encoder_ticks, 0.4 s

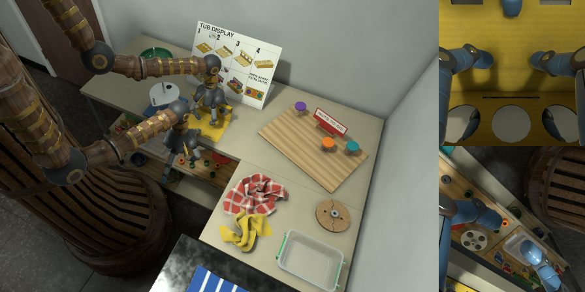R joints -58 -8 27 88 3 -83 -106, 422 -84 2, -4 -4 -100, -73 68 0, 39, tips 0 -29 163, 146 0 157, 0 29 162, -148 0 156. L joints -61 24 73 69 -20 -81 -4, 587 91 26, -6 -6 -100, -100 -3 6, 73, tips 0 46 179, 46 0 179, -1 -47 179, -47 -2 180. Torso joints 704. Base. Camera 348 -776 1099, 18 53 -83, 96 -29 3
1388,1957,2360,3045,2081,1099,837,39,0,-29,163,146,0,157,0,29,162,-148,0,156,1354,2319,2874,2828,1818,1130,2007,73,0,46,179,46,0,179,-1,-47,179,-47,-2,180,704,0,0,2048

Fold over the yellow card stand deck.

1387,1983,2368,3010,2056,1068,831,39,0,-29,163,147,0,158,0,30,163,-127,0,172,1304,2302,2883,2872,1830,1109,2032,71,0,46,179,45,0,179,0,-46,179,-44,1,179,703,0,0,2048
